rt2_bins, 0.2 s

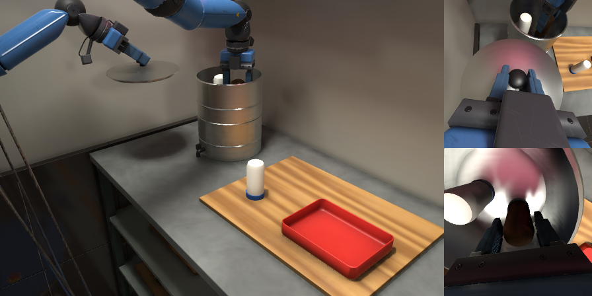R 685 -242 210, -1 0 -100, 28 -96 0, 56. L 523 -20 323, 63 -43 -64, -57 -82 0, 33. Base. Camera -342 -816 614, 76 47 -45, 52 -86 -2

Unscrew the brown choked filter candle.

0 128 128 129 128 128 127 210 128 128 128 128 128 128 252 128 128 128
